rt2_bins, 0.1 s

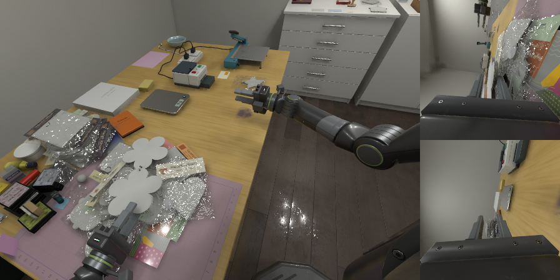R 739 -75 897, 79 61 -4, 11 -20 -97, 28. L 463 403 831, 75 -66 -7, -12 -2 -99, 29. Camera 153 265 1352, 65 -22 -73, -39 -92 -6

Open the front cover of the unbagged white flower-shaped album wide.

0 128 128 128 128 128 128 189 128 128 125 135 130 128 189
